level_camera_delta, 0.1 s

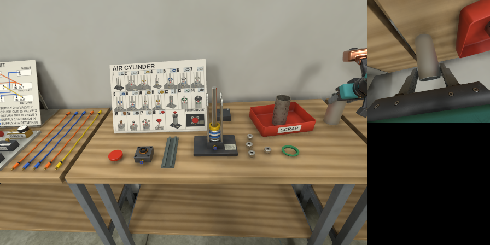R 570 434 720, 5 72 69, -100 -1 8, 54. Base. Camera 539, -5 56 83, 100 9 0

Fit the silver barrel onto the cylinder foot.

R500494500500500500498 B500500500
